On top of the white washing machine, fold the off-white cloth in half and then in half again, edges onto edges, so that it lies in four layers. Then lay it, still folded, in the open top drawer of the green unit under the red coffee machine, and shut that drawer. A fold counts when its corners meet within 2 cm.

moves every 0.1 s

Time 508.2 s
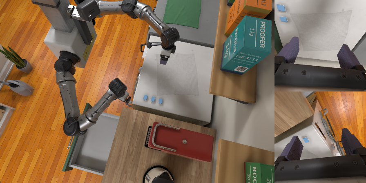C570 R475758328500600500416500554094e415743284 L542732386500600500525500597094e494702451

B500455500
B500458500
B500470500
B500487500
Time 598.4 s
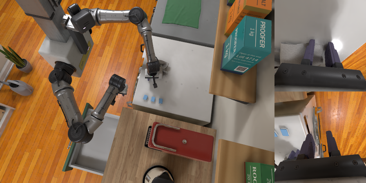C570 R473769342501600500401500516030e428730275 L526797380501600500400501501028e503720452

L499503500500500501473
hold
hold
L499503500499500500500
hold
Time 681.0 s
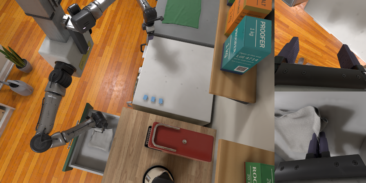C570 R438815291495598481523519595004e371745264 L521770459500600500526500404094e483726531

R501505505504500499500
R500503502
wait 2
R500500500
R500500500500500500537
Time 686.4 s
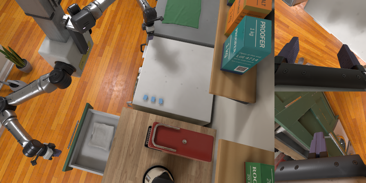C570 R375797250548586484433547557000e299753319 L521770459500600500526500404094e483726531

R506540490492497487500e501494496
R515542493494500487500e505509491
R516535496496501490500e507509488
R512524498497502493500e504506493
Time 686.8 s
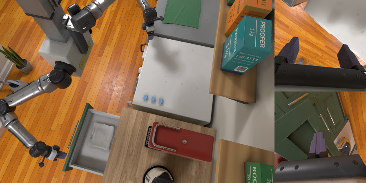C570 R379815246565573478442566548000e301753316 L522770459500600500526500404094e483726531

R506511499e503502495
R501503500
hold
hold
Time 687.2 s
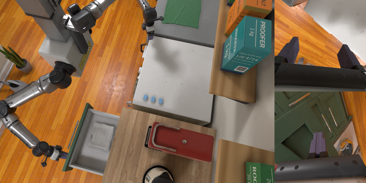C570 R381818246566571476445568548000e301754315 L521770459500600500526500404094e483726531

R507500498500500499500e503495493
R515499496499500498500e507490485
R526499494499500497500e512491478
R535499492499500497500
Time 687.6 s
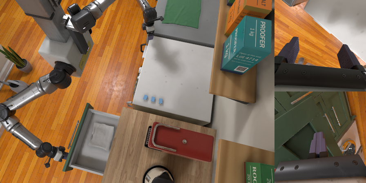C570 R386818244568569475447570548000e304751309 L521770459500600500526500404094e483726531

R544499490499500496500
R552499488498500496500
R555498487498500496500
R555498487499500496500
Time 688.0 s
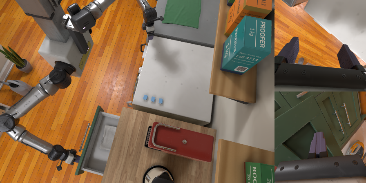C570 R409818239572564473451574546000e315748293 L521770459500600500526500404094e483726531

R555498486499500495500e544486459
R555498486498500495500
R556498485498500496500
R555498486499499496500
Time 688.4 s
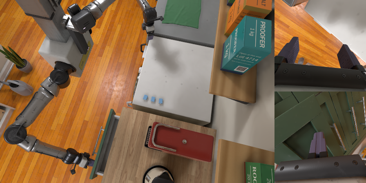C570 R429818233575560472455577544000e337740276 L521770459500600500526500404094e483726531

R555498487499500496500
R552498488499500496500
R545501490499500497500
R536501492499500498500
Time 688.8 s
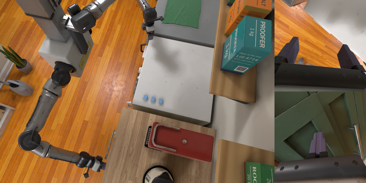C570 R453817227579555471459581543000e356741267 L522770459500600500526500404094e483727531

R524501494
R517500496
R512499497
R507500498
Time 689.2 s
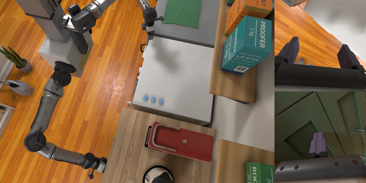C570 R459817226579555471459581543000e362744266 L521770459500600500526500404094e483727531

R504500498
R504500498
hold
hold
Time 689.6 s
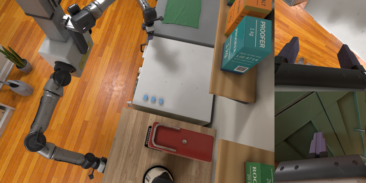C570 R459817226578555471459581543000e362744266 L521770459500600500526500404094e483727531

R495497501500500499534
R484494505500500499540
R467490510500501500540
R454486514500501500540
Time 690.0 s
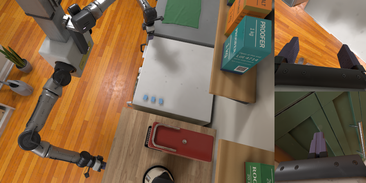C570 R450814229579554471460581543000e356740267 L521770459500600500527500404094e483727531

R449484516500500500540e452485519
R452484516500499500540e448492524
R462489514500499500540e457500522
R475493510500500500540e469504517
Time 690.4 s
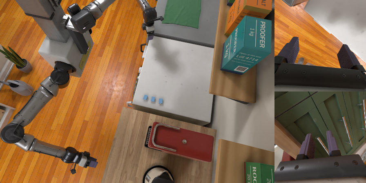C570 R431808235579554471460581542036e336735277 L521770459500600500526500404094e483726531

R489496505500500500540e485503509
R497499502501500500540e496500503
R500500500500500500540
R500500500500500500536
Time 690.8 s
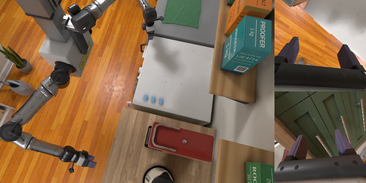C570 R429807236579554471460581542072e333735279 L521770459500600500526500404094e483727531

R500499500
hold
hold
hold
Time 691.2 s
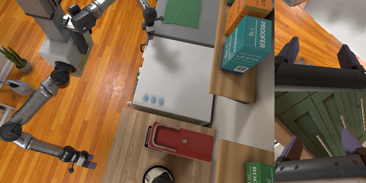C570 R429807236579554471460581543094e333735279 L521770459500600500526500404094e483727531

hold
hold
hold
hold
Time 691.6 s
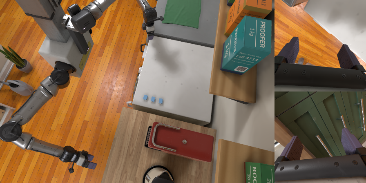C570 R429807236579554471460581543094e333735279 L521770459500600500526500404094e483727531

hold
hold
hold
hold
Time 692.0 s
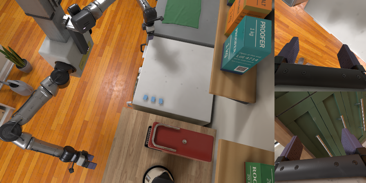C570 R429807236579554471460581543094e333735279 L521770459500600500526500404094e483727531

done
